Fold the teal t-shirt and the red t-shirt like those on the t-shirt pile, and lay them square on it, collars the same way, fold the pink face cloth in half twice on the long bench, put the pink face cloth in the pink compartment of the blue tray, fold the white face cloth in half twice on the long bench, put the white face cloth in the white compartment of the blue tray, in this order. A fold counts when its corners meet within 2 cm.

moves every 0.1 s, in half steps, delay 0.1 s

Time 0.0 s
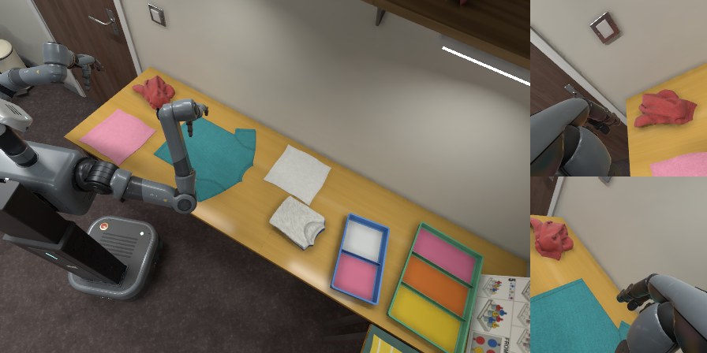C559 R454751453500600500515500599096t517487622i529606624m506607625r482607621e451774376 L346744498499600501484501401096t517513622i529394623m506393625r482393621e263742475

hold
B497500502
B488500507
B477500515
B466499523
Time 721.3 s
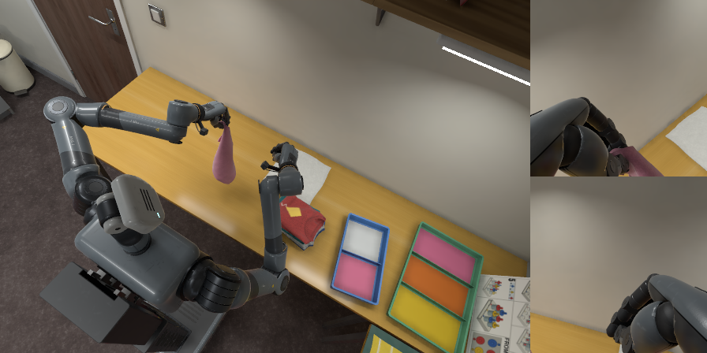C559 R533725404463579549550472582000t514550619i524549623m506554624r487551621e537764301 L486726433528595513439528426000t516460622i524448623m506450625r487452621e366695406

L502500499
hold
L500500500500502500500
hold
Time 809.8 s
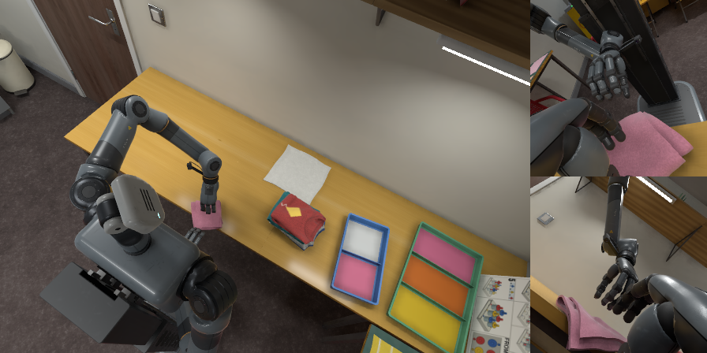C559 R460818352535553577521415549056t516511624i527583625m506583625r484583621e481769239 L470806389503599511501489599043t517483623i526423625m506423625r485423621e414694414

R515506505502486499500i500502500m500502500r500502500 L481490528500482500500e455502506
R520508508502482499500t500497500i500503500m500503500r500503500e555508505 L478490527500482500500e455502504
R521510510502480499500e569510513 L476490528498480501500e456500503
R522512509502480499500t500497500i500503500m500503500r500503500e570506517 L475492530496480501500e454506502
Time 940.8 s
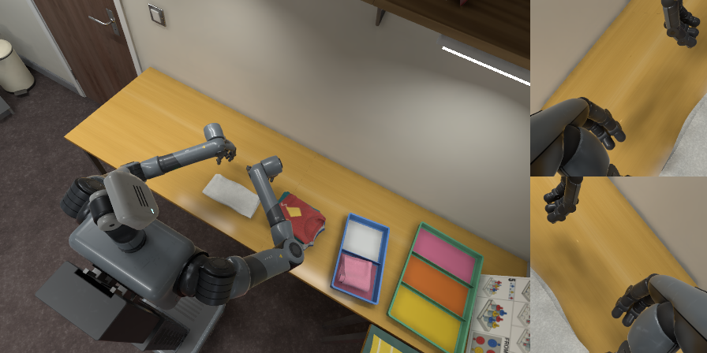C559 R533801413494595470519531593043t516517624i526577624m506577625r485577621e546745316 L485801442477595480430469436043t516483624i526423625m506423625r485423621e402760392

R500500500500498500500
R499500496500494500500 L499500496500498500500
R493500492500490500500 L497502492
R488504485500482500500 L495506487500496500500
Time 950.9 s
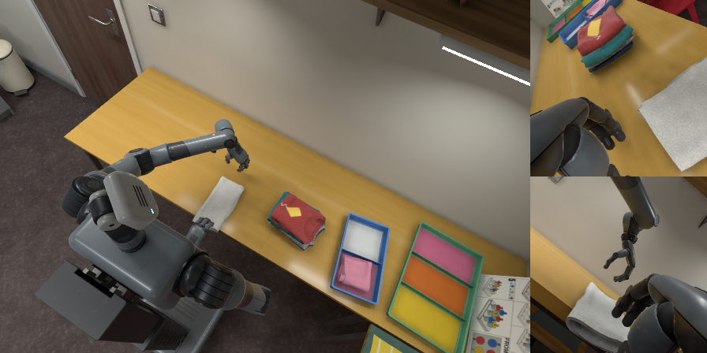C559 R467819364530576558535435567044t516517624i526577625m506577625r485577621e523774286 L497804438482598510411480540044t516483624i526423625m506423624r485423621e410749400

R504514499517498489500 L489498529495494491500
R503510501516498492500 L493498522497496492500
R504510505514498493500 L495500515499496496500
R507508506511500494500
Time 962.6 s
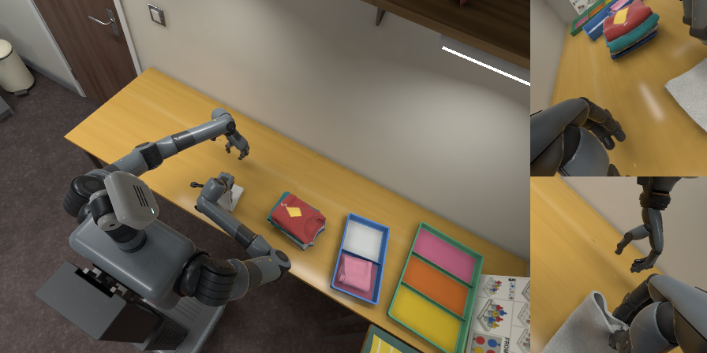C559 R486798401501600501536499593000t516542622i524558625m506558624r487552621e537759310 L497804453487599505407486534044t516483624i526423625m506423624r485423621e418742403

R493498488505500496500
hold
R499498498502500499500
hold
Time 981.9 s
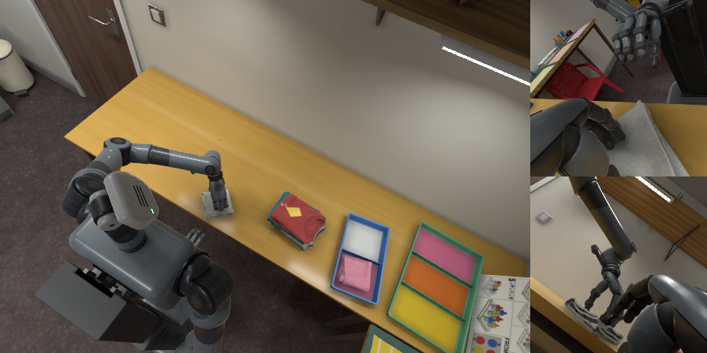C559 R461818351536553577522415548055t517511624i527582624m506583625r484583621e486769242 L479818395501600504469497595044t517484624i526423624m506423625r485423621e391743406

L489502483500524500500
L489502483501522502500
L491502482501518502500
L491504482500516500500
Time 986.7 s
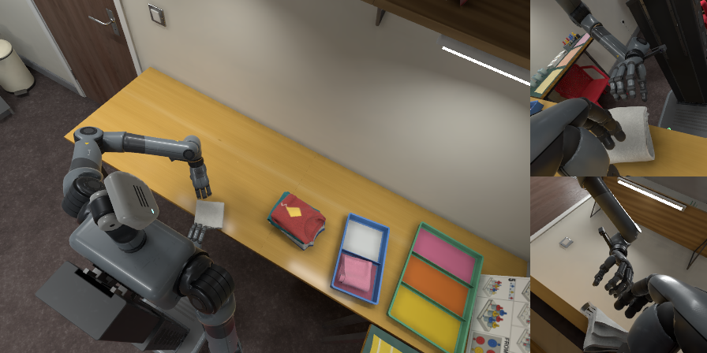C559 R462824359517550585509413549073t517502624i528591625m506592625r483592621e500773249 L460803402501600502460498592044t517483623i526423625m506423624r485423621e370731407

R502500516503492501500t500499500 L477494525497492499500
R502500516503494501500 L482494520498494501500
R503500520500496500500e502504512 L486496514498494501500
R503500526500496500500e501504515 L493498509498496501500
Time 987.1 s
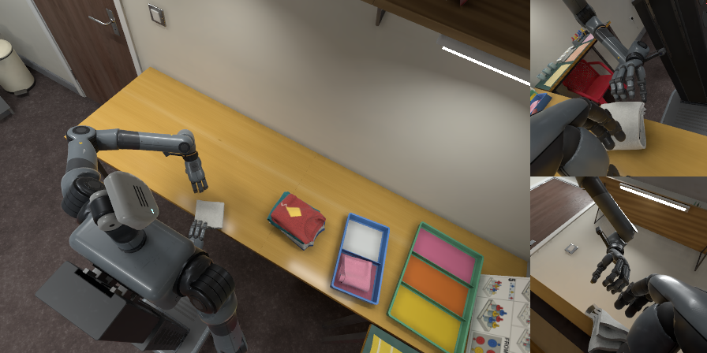C559 R462824362511549586506413549076t517500624i528592625m506593625r483593621e504774253 L455801408501600501454500589044t517483623i526423625m506423624r485423621e366729406

R504502528502494499500e505506519 L498498505
R503504526
R503500525500496500500
R501498521
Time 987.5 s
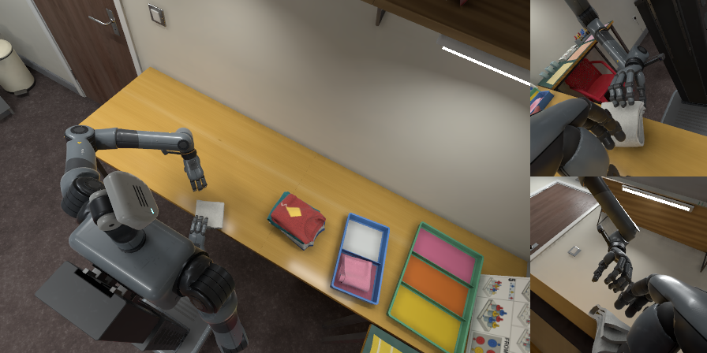C559 R462825368509549587504413548076t517500624i528592625m506593625r483593621e504775257 L454801409501600500452501588044t517483623i526423625m506423624r485423621e365728406

R499498515500498500500
R500500511
hold
hold
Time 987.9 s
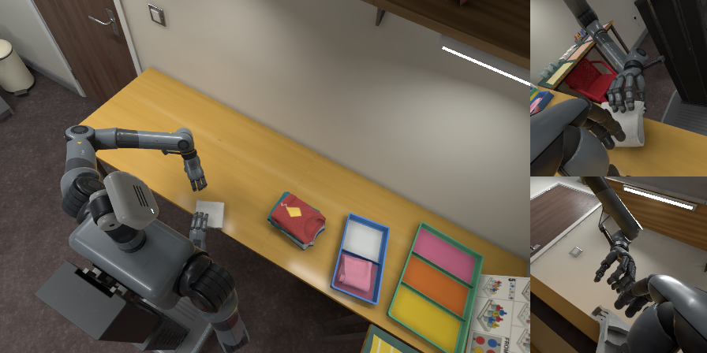C559 R462824372507549587503413549076t517500624i528592625m506593625r483593621e505776259 L454801409501600500452500588044t517483623i526423625m506423624r485423621e365728406

hold
R504498499
R508498497
R511500496
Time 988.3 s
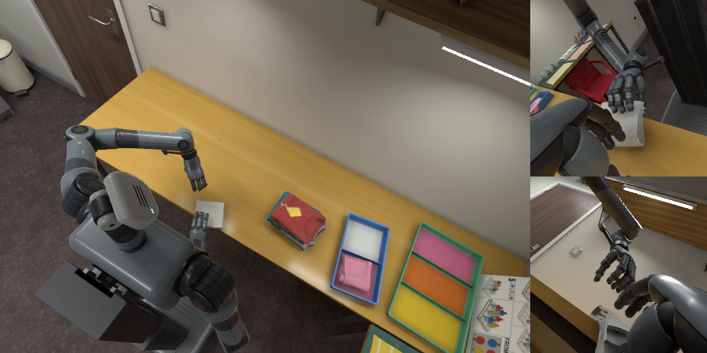C559 R463824372507549587503413549076t517500624i528592625m506593625r483593621e505776259 L454801409501600500452500588044t517483623i526423625m506423624r485423621e365728406

R513500495
R512500498
R511500500t500501500
R508498505
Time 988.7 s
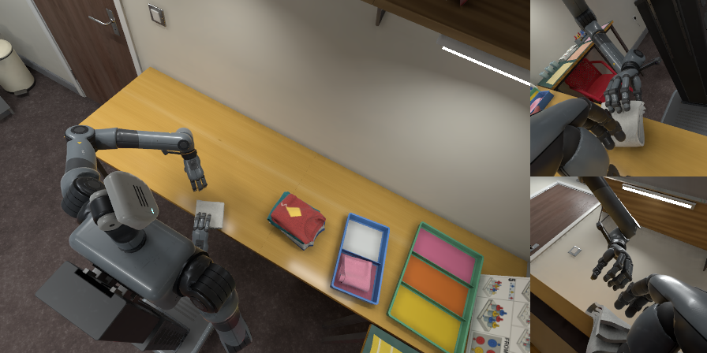C559 R465824371507549587503413549076t517500624i528592625m506593625r483593621e507775258 L454801409501600500452500588044t517483623i526423625m506423624r485423621e365728406

R508496510502500499500t500502500i500498500m500498500r500498500
R506494511t500505500i500496500
R505494509503500501500t500502500i500497500
R505492509t500505500i500497500m500498500r501494500
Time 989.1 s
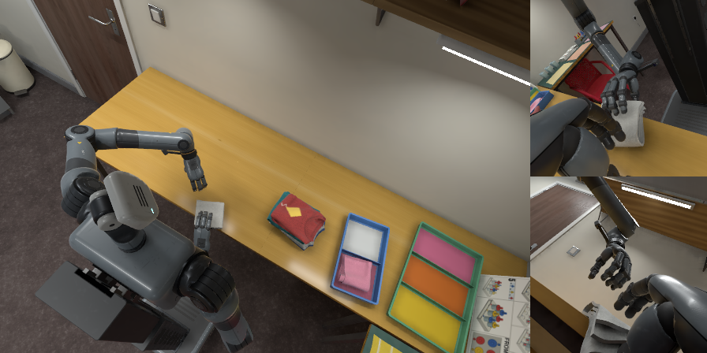C559 R467823373507548588503412548070t517504624i527590625m506591625r483591621e508775259 L454801409501600500452500588044t517483623i526423625m506423624r485423621e365728406

R505492507502500499500t501513500i499492500m500495500r501493500
R503494503502500499500t500501500i500499500m500499500r500497500
R501496497t500509500i500494500m500496500r500495500
R499494498503500501500t500498500i500500501m500497500r500499500
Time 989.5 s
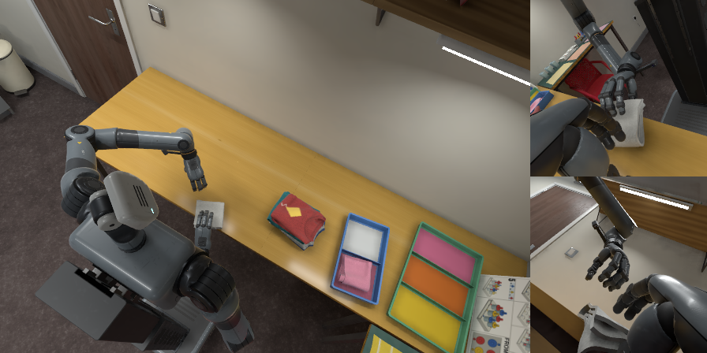C559 R468822374507547588503412546060t517510624i527585625m506588625r484585621e508775260 L454801409501600500452500588044t517483623i526423625m506423624r485423621e365728406

R499494498504500501500t500501500i500497500r500498500
R499494498504500499500m500500499r500497500
R499494496504500499500t500507500i500495500m500499500r500495500
R499494496t500501500i500498500m500498500r500498500
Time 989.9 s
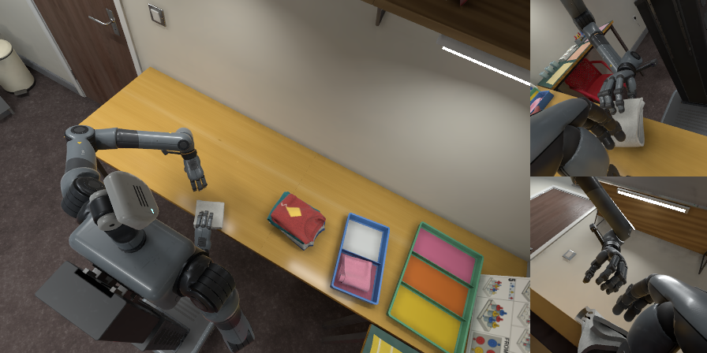C559 R468821374507544589503410544056t517511624i527582625m506585624r484582621e509775260 L454801409501600500452500588044t517483623i526423625m506423624r485423621e365728406

R501496497502500499500t500503500i500496500m500495501r500497500
R501496497502500499500m500495500
R501496497t500502500m500495500r500497500
R500496500503500501500t500503500i500497500m500499500r500496500
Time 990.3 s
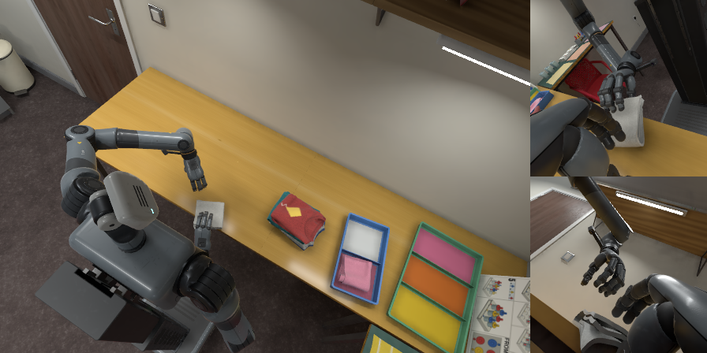C559 R468820373507543590503410543048t517515624i526578625m506580625r485578621e509775260 L454801409501600500452500588044t517483623i526423625m506423624r485423621e365728406

Rt500512498i499492499m500497499r500495500
Rt500503500i500498500m500499500r500498500
Rt500498500i500502500m500498500r500502500
Rt500494500
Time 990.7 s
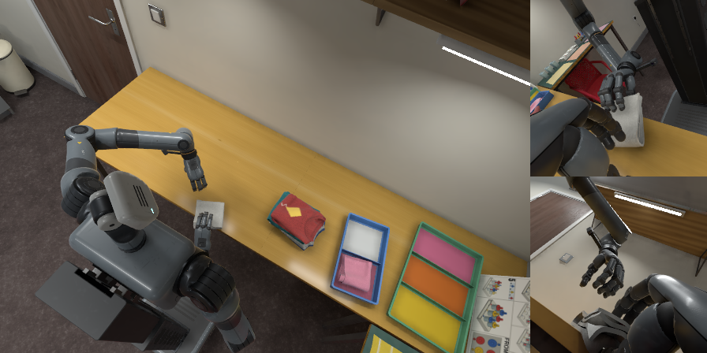C559 R468819373507542590503409542038t517521623i526573625m506578624r485574621e509775260 L454801409501600500452500588044t517483623i526423625m506423624r485423621e365728406

Rt500496500
Ri500501500
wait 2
R499500498502500499500t500502500i500499500r500497500
R499502498504500499500t500508500i500496500m500498500r501494500
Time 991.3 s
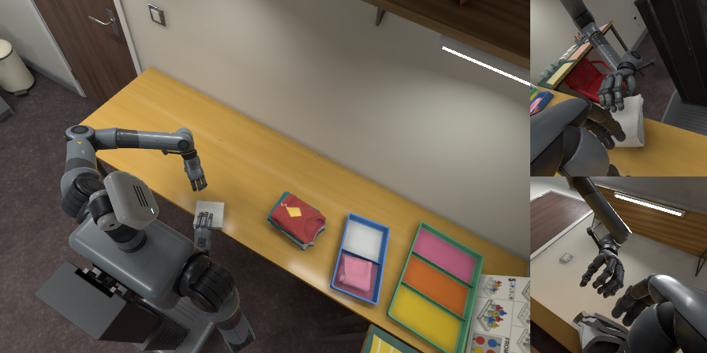C559 R468819373507542590503409542044t517516623i526577625m506577624r485577621e509775260 L454801409501600500452500588044t517483623i526423625m506423624r485423621e365728406

R499504498506500500500t500501500i500499500m500499500r500497500
R499506496508500499500t501512498i500494499m500496499r500496500
R498506494508500499500t500501500i500498500m500498500r500498500e506504517
R498506494508500499500t500503500i500496500m500496500r500496500e509504520
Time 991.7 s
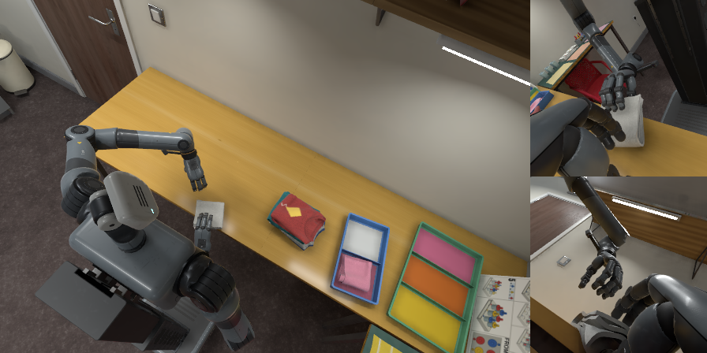C559 R468820373508538592503408538037t517521623i526574624m506575624r485572621e509775261 L454801409501600500452500588044t517483623i526423625m506423624r485423621e365728406

R501506496508500499500t499501501i500497501m500496501e507504519
R501504496506500500500i500496500m500496500r500496500e506502515
R501504497t500504500i500496500m500495500
R501504497502500499500t501505499i500496499m500498500r500495500
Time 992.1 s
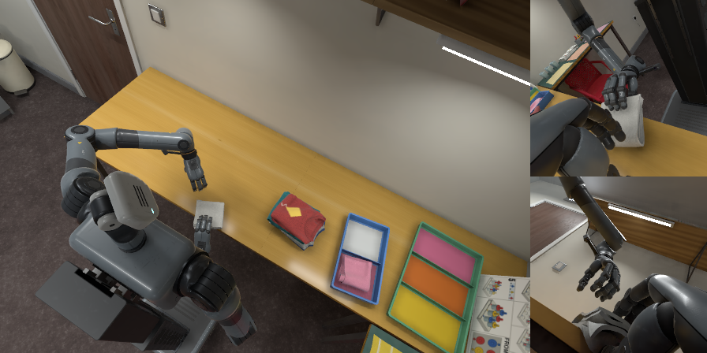C559 R468821372508533594502405533028t517525624i526569625m506570625r486568621e510776265 L454801409501600500452500588044t517483623i526423625m506423624r485423621e365728406

R501504497t502517495i499490497m500495498
R501504496t500503500i500496500m500496500
R499504498502500499500t499499501
R499504498t499497502i500499501m500497501r500498500
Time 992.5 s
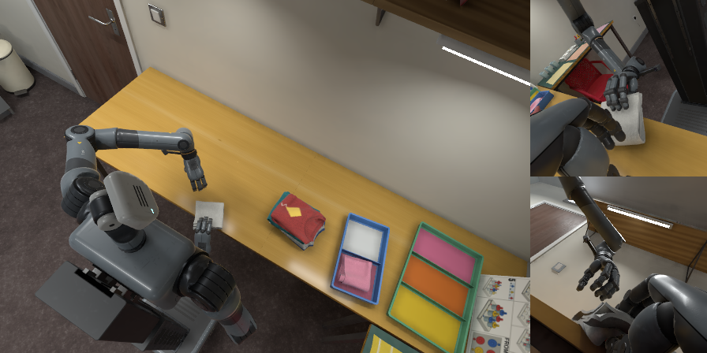C559 R468822371508532595502405532013t517535622i525562623m506565624r486563621e510776266 L454801409501600500452500588044t517483623i526423625m506423624r485423621e365728406

Rt500501500m500499500r500496500
R500502500t502518494i499490497m500495498r500495500
R500502500t504531487i499483493m500491496r500495500
Rt505533484i498480492m500489496
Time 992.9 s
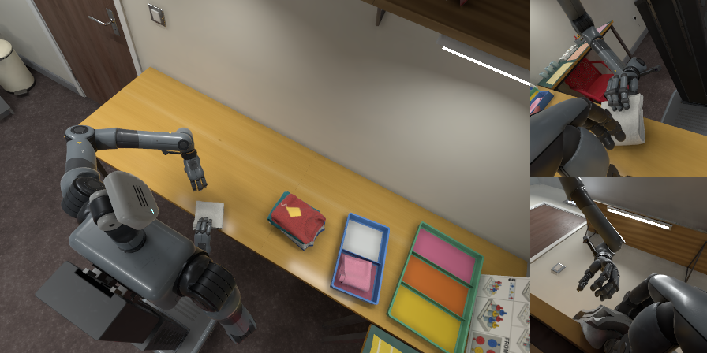C559 R468822371508531595502405531011t517534622i525561624m506563624r486561621e510777266 L454801409501600500452500588044t517483623i526423625m506423624r485423621e365728406

R499502498
Rt505529485
Rt505530485i498479492m500490496r500497499
Rm500489496r500496499
Rt505531484i498478491
Rm500488496r500495499
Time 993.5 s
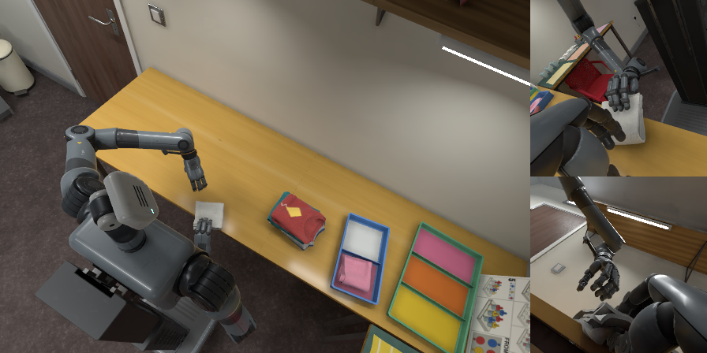C559 R468822371508531595502405531005t517539622i525560625m506560624r486558622e510777266 L454801409501600500452500588044t517483623i526423625m506423624r485423621e365728406

Ri498477490m500488495
hold
Rt505532484r501492497
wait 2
Rt505532483
Rm500488495 L502502499
L507504495503500501500
L515508488
L525514482505500502500
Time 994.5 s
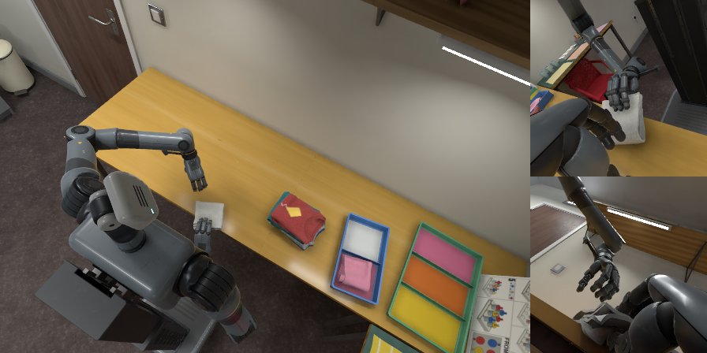C559 R468822371508530595501405530005t517539622i525561625m506560625r487556622e510777266 L455801408500600501452500588044t517483623i526423625m506423624r485423621e366729406

L532520478507500502500
L536522476509500501500
L536522476507500502500
L536522476508500504500
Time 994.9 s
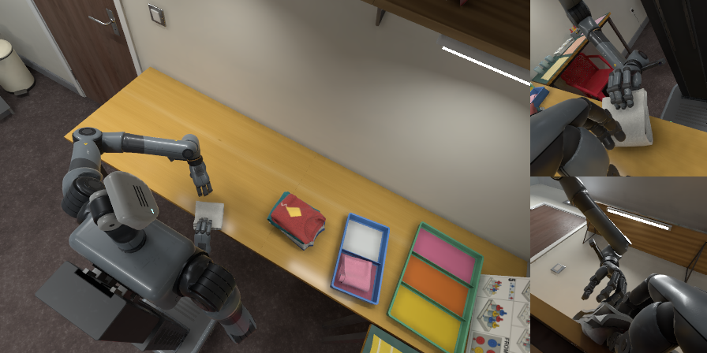C559 R468822371508530595501405530005t517539622i525561625m506560625r487556622e510777266 L461805404499600505452495588044t517483623i526423625m506423624r485423621e370732407

L533522479507500502500
L528520483504500501500
L519518489
L510518492
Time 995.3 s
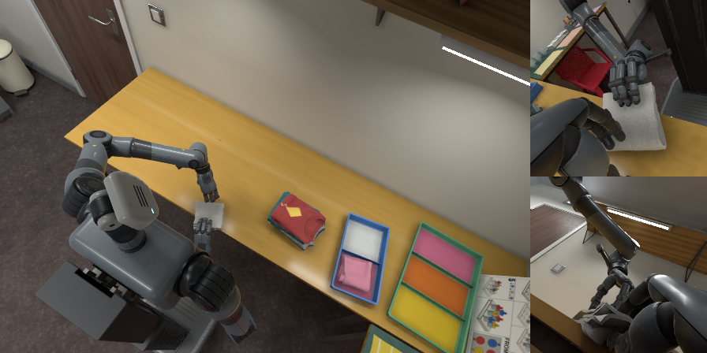C559 R468822371508530595501405530005t517539622i525560625m506560625r487556622e510777266 L468810400497600509453490588044t517483623i526423625m506423624r485423621e377736407

L507518495
L507520495
L506518498
L506518498
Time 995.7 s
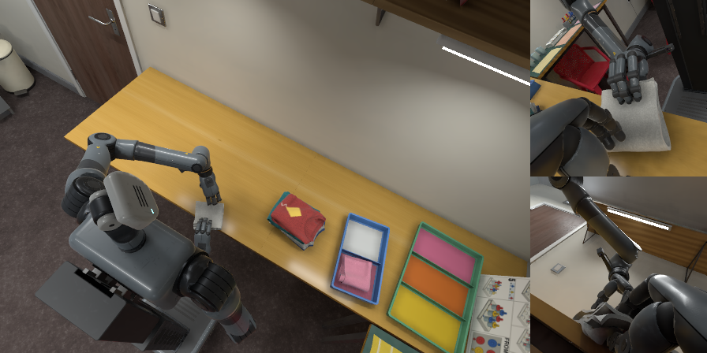C559 R468822371508530595501405530005t517539622i525560625m506560625r487556622e510777266 L470814399497600510453490588044t517483623i526423625m506423624r485423621e379738407

Rt504527488i498480493m500490496 L504514499
R500500500t503521491i499483494m500492496r500495498 L502510499
R498496501t503519493i499485495m500493497r500496498
R499492503t501509497i499492497m500497498r500501499
